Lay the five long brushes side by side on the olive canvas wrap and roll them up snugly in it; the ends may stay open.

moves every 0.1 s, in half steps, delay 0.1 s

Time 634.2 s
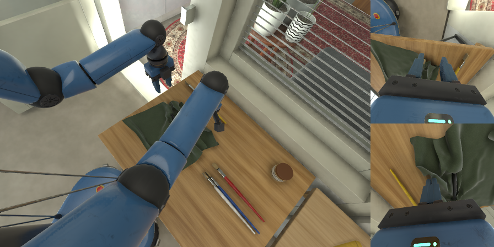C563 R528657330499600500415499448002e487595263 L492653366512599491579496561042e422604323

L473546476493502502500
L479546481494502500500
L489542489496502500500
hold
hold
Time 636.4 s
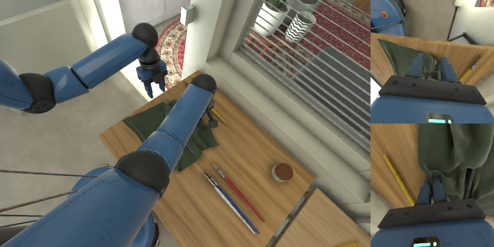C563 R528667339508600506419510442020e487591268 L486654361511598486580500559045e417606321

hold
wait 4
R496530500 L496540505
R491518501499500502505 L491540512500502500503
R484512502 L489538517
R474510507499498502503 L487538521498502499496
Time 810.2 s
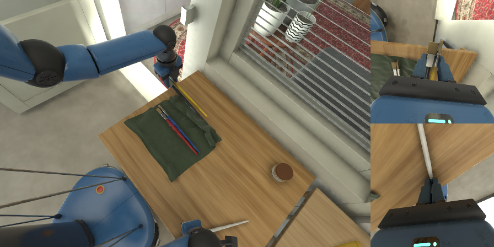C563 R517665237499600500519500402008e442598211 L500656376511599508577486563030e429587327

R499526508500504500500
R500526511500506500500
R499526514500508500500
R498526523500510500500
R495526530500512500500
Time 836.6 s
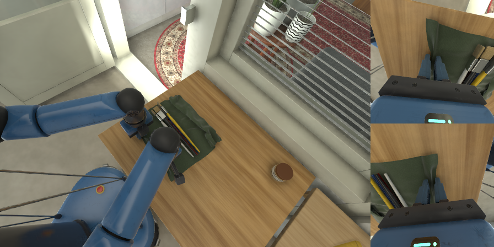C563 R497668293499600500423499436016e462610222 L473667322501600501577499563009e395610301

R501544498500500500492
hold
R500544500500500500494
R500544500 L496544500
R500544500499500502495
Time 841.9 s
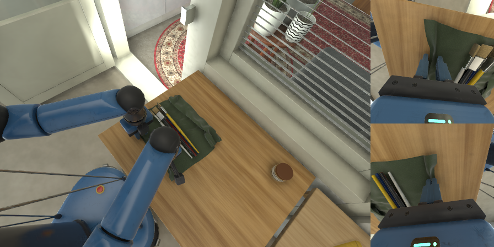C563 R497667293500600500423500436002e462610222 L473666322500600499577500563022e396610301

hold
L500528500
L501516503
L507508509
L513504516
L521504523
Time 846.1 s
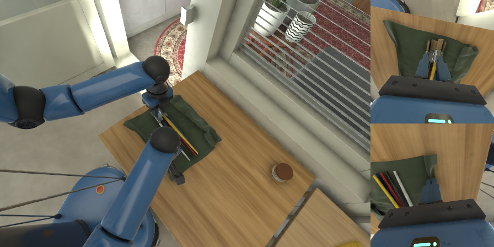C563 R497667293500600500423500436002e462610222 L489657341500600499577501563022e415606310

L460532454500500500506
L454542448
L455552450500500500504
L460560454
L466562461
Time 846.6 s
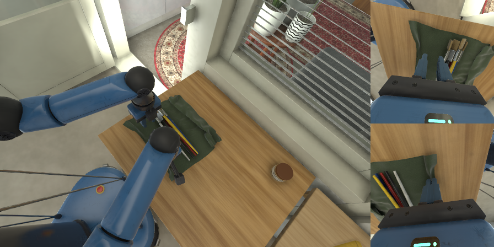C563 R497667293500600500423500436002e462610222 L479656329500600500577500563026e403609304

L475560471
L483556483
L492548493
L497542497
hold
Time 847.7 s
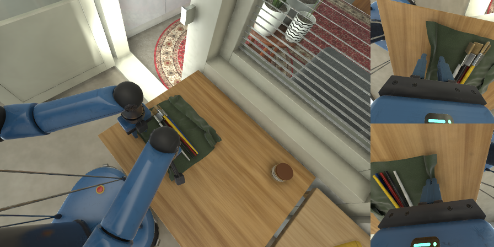C563 R497667293500600500423500436002e462610222 L472662322500600499577500563033e395610301

L500560500500500500491
L501556498
L500550500
L500544500
hold
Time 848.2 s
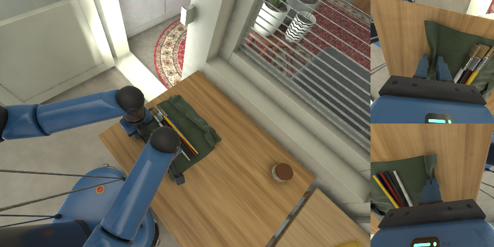C563 R497667293500600500423500436002e462610222 L473666322500600499577500563024e395610301

L500540500
L500540500500500500476
hold
L501540498
hold
L500540500
hold
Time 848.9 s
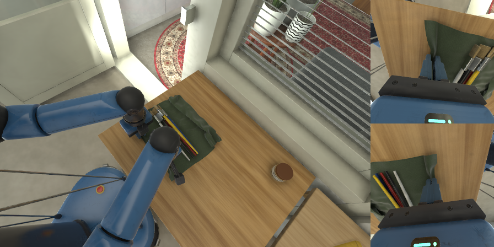C563 R497667293500600500423500436002e462610222 L473667322500600499577501563003e396610301

hold
hold
hold
hold
R500532500 L500532500
R501522503 L502522501
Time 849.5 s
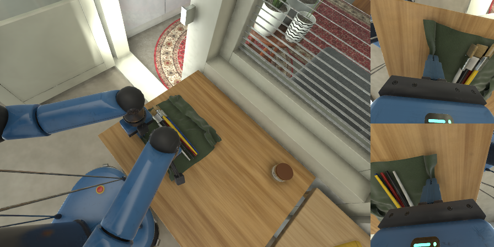C563 R497667293500600500423500436002e462610222 L473667322500600499577501563001e396610301

R505516504 L506514502
R506512507 L507510505
R506512507 L506512507
R509512506 L510514508
R512514507 L512516509
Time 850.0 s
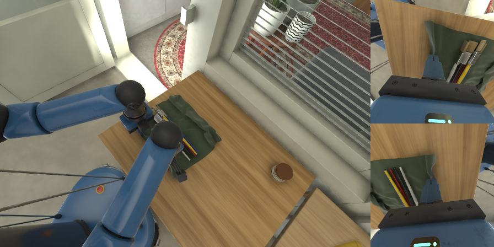C563 R498661295500600501423500436002e462610223 L474660323500600499577500563001e397610302

R513518510 L511516511
R513520511 L515518512
R514520514 L516518513
R516522515 L516520515
R516524513 L518522515
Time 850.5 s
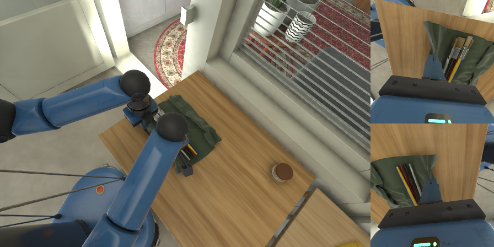C563 R501655297500600501423500436002e464609227 L478654326500600499577501563001e401609303

R519526516 L518526514
R521526517 L520528514
R521530517 L521530517
R521530517 L521530517
R519534516 L521532519
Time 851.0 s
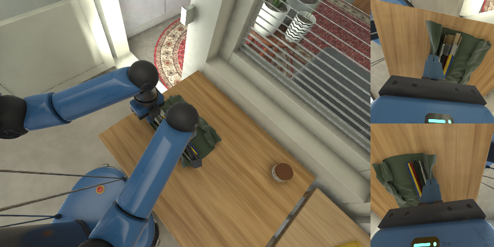C563 R507651302499600500423500436002e468608233 L483650330500600499577501563001e408608306

R518536515 L521536519
R518536514 L518538515
R518536514 L516538513
R517540511 L515538512
R516542513 L515542512
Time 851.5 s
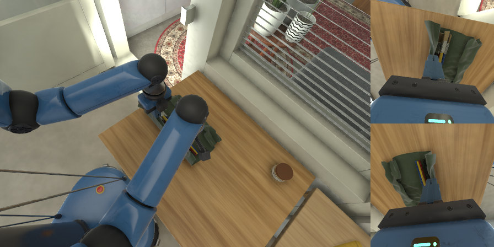C563 R512650306499600500423500436002e472607238 L488649335500600499577501563001e414607308

R516544513 L516544513
R516546513 L516546513
R516548515 L515546512
R514550514 L515548512501500498500
R513552511 L515552512
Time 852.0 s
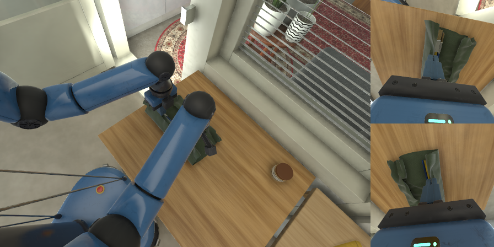C563 R517652310499600500423500436002e475605242 L493650338500600499577501563001e418605311

R511554511 L513552511
R511556511 L513554510
R513554510 L512556509
R509548506 L507550505
hold
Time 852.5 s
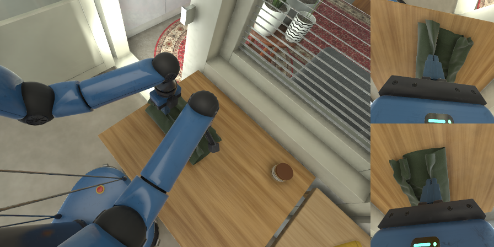C563 R520656313499600500423500436002e477603246 L496654341500600499577500563001e422604312

L500540500
hold
hold
hold
hold
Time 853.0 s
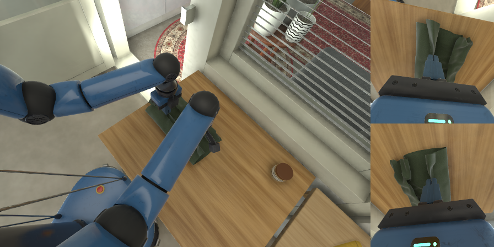C563 R520656313500600500423500436002e477603246 L497655342500600500577500563001e422604312

hold
hold
hold
hold
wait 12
R503542503 L503540503
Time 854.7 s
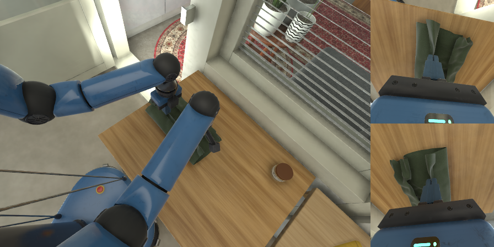C563 R520656313500600500423500436002e477603246 L497655342500600500577500563001e422604312

R508544507 L509542506
R512546509 L512546509
R512548509 L512550509
R510550508 L510550508
R508552507 L506550507
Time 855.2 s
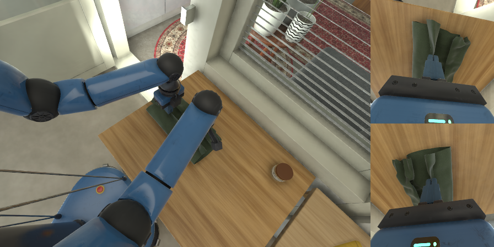C563 R523658315499600500423500436002e479602248 L499657343500600499577500563001e424602314

R509552506 L506552507
R507552505 L507556505
R505554504 L505556504
R503556503 L505554504
R503554503 L503552503
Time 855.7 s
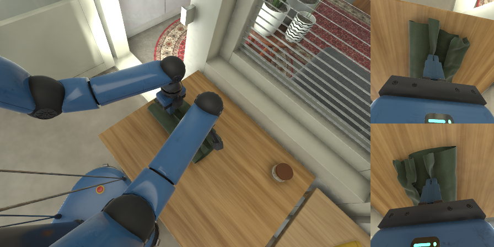C563 R525662316499600500423500436002e481601250 L501661345500600499577500563001e426601315

R502552501 L503550503
R502546501 L500546500
L500542500
hold
hold
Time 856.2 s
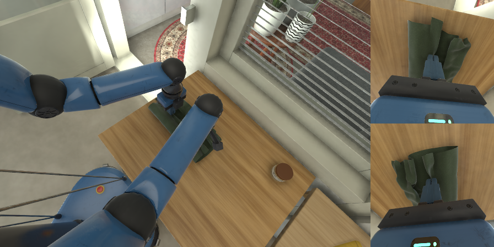C563 R525664317500600500423500436002e481600251 L501663345500600500577500563001e427601315

hold
hold
R500546500 L498546499
R500550500 L498552499
R500548500 L500550500
R500544500500500500515 L500548500500500500514
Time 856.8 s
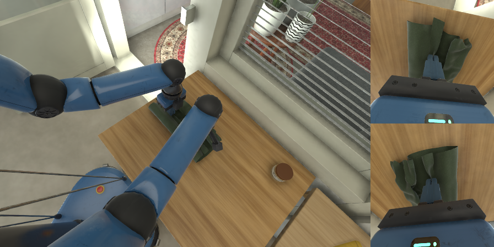C563 R525665317499600500423500436002e481600251 L501664345500600500577500563001e427601315

R502542501500500500508 L501548503500500500508
R505540504500500500510 L501546503499500502510
R505538504 L501544503
R503534503 L501540503
R504526501 L503526503
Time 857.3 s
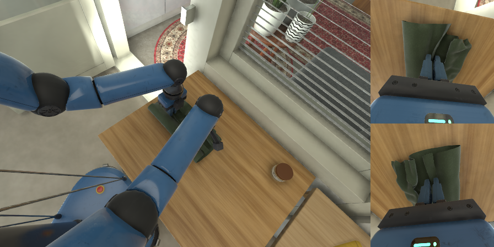C563 R526665317499600500423500436011e482600252 L502665346499600499577501563009e429600316

R502516501 L504516501501500498505
R500508500 L503508499
R496506499 L501504498
R498518499 L501518498
R500532500500500500505 L500534500
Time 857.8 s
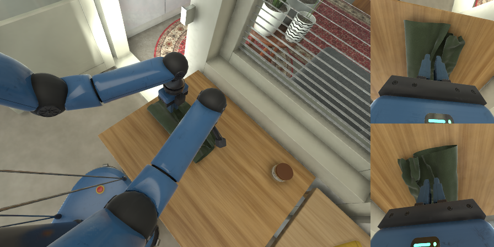C563 R526658317500600501423500436012e482600251 L502657346500600500577500563014e428600316

hold
R500540500
hold
R498540499500500500505
R498540499500500500497
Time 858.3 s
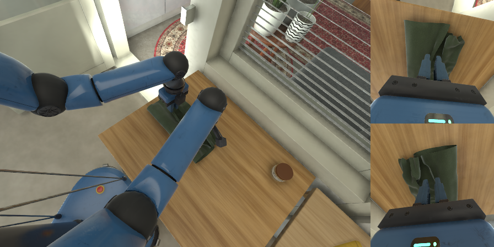C563 R526658317500600500423500436017e482600251 L503657346500600500577500563014e428600316

hold
hold
hold
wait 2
R497526497508500490510 L497528497508500490510
R492516493517500479522 L494518493517500479522
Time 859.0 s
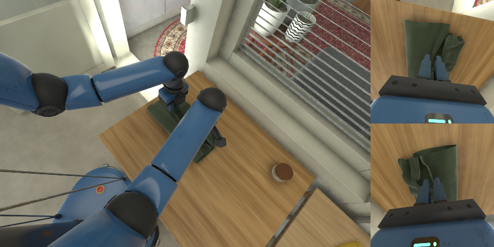C563 R526658317500600500423500436014e482600251 L503657346500600500577500563014e428600316

R484518487520500476500 L482518485520500476500
R477522482520500476534 L476522480520500476533
R476530480521500474500 L474530479520500476500
R474536479521500474520 L476538480521500474513
R475542477520500476500 L474544479521498474500
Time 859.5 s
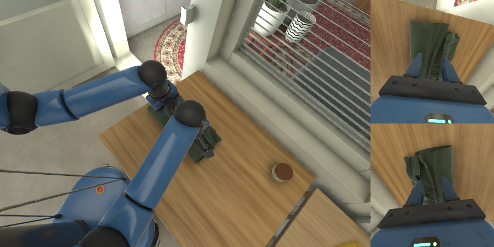C563 R521653314521596518426528439048e469608235 L498652342522596517574473561048e410608307

R473546476520500476508 L470546478520500476508
R473552476517500479500 L470550478519500479500
R476554478514500482504 L474554479515500482505
R482558485511500487500 L482558485510500487500
R490560494507500492500 L490558492506500490500
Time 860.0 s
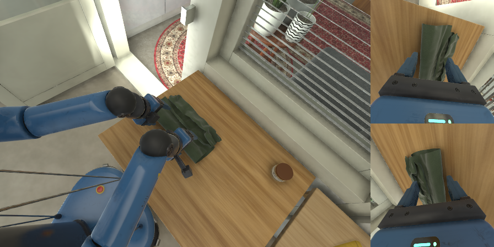C563 R514655307541585533434552446070e459610215 L490655336541585534566447554070e389610300

R496554499504500495500 L495552496
hold
L500540500
hold
hold
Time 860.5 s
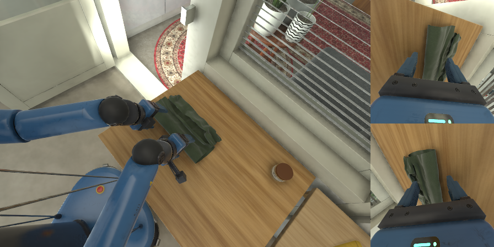C563 R513658307544582537437557448070e457610212 L489657335545582536563443552070e384610299

hold
hold
hold
R508546507500500500506 L508546507500500500506
R516552513500500500512 L515552512500500500511
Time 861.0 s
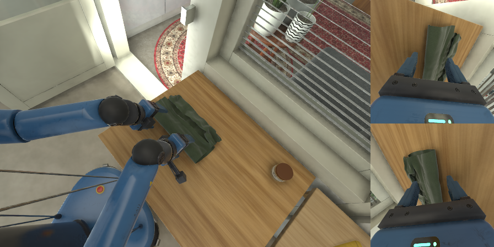C563 R513658307544582536437557448070e457610212 L489657335545582536563443553070e384610299

R520554514 L518552515
R520550514500500500506 L518550514502500501515
R516544513 L516546513
R513540511 L513542511500500500500
R509540510 L510538508
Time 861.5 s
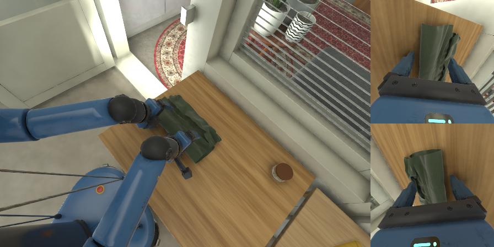C563 R518661310544582536437557448086e459610217 L493660339544582536563443552085e390610300

R508540507 L510540508
R508538507 L510540508
R510538508 L510538508
R508534507503500497500 L509534506503500497500
R507530505505500493500 L507530505505500493500
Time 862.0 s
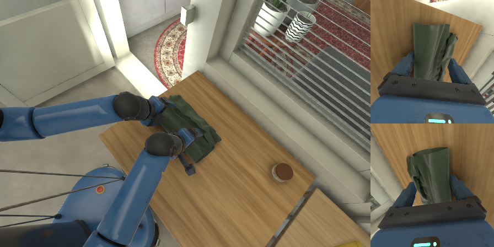C563 R520661313544582536437557448086e460610220 L496660341544582536563443552085e393610301

R505526504506500491500 L505528504506500491500
R503524503508500490500 L503524503508500490500
R505524504511500489500 L506524502509500488500
R505526504508500490500 L506526502508500490500
R504530501505500493500 L504532501505500493500
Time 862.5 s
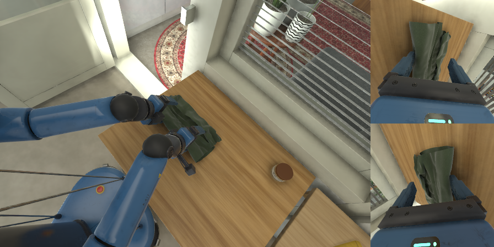C563 R522657314550576542442565452086e459610218 L498657342551576541558435548085e391610300

hold
R500540500
hold
hold
hold
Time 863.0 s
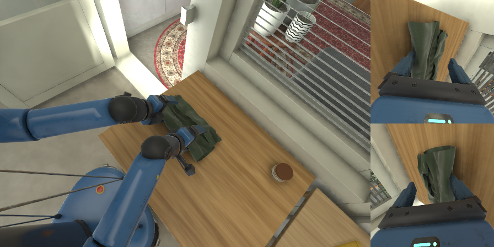C563 R522656314553573543444568453086e459610217 L498656342553573543556432547085e390610300

hold
hold
hold
hold
hold
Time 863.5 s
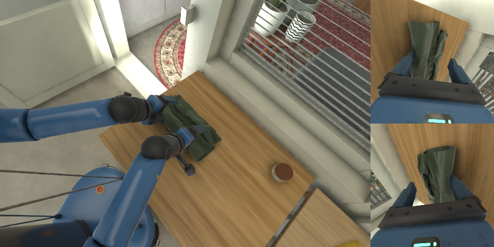C563 R522656314552573543443568453086e459610217 L498656342553573543556432547085e390610300

hold
hold
hold
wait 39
R502538501503500497500 L501534503503500497500
R504534501504500495500 L504530506507500494500
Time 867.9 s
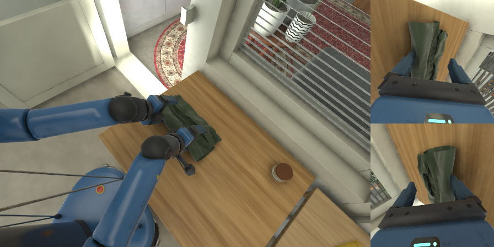C563 R522656314553573544444568454086e459610217 L498656342553573543556432547085e390610300

R503532503505500493500 L507530505507500494500
R504528506506500491500 L507530505505500493500
R506530507507500492500 L506530507506500491500
R509530506507500494500 L506530507507500494500
R509530506504500495500 L506530507506500496500
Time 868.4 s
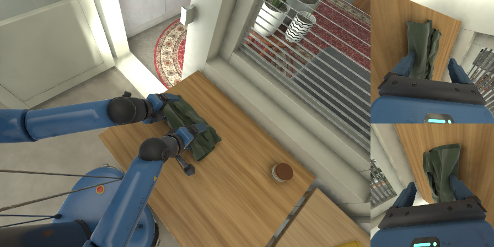C563 R524654316557567547448574457086e459610216 L500653344558567547551426543085e389610300

R509530506504500495500 L509532506504500495500
L505536504
hold
hold
hold
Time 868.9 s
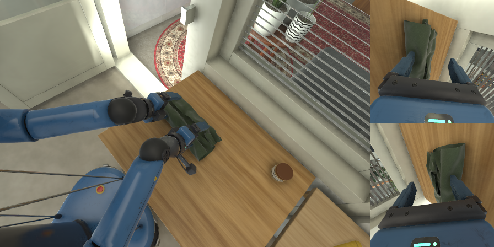C563 R525652316559564549450577459086e459610216 L501652345559564549549423541085e389610300

hold
R501530496493500508500 L497528503493500508500
R504522491487500516500 L491520507485500516500
R508526484489494523500 L487526512479506515500
R511538477491488529500 L481536516473512513500
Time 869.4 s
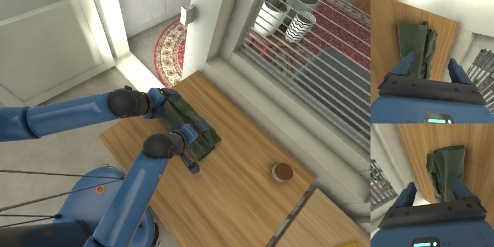C563 R526650315553572545445570454086e459610217 L500649346555572543555430546085e390610300

R515542474494488532500 L480542518470512512500
R517540474496488533500 L480542518470512512500
R517542474496488533500 L480542518470512512500
R516542476496490533500 L479542520468510511500
R516542476495492535500 L479544520468508511500
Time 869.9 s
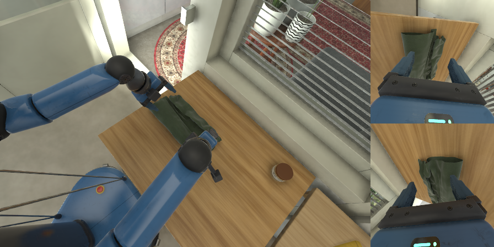C563 R530651308523586546432548444086e462610221 L494649351549586514568452556085e395610303

R514542475495492535500 L480544518468508511500
R513548479496492531500 L481548516468508509500
R512554481497494529500 L483554515472506506500
R513556484499496530500 L485556516474504507500
R513556484500496528500 L487556516472504506500
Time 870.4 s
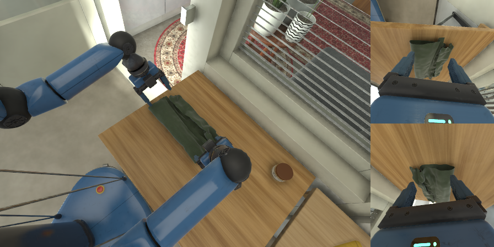C563 R533653302493590544425525438086e472608227 L489652356542589485575475562085e404608311

R515556482500496528500 L487556516472504506500
R515556482497498529500 L487556516472502506500
R515556484497498529500 L487554516471502508500
R512556485500498528500 L488554515474502507500
R508548490500500517500 L493548508485500505500
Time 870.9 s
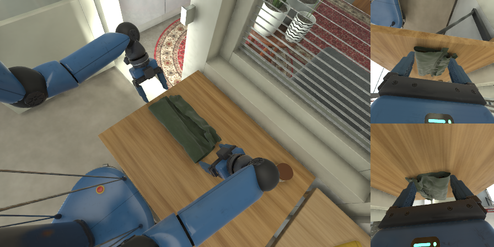C563 R537658298468584543423503436086e486605233 L486656361536584460577497563085e411604323

hold
L496538499500500500500
hold
R498540499
R500540504499500497491 L504540501502500501491
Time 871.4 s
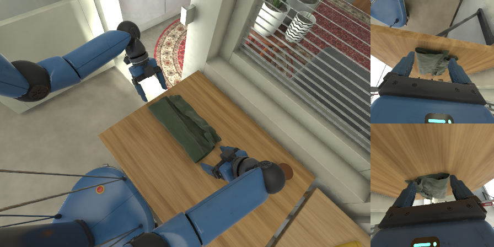C563 R538658297464583543423500436086e490603234 L485657362535583456577500563085e413603327

R503534519492500493500 L517534500509500506500
R504528534485500488482 L531528497515500512482
R501524541484500487500 L538524496516500515500
R499524540482500486491 L538524496518500514491
R500526539482500485500 L536526495518500514500
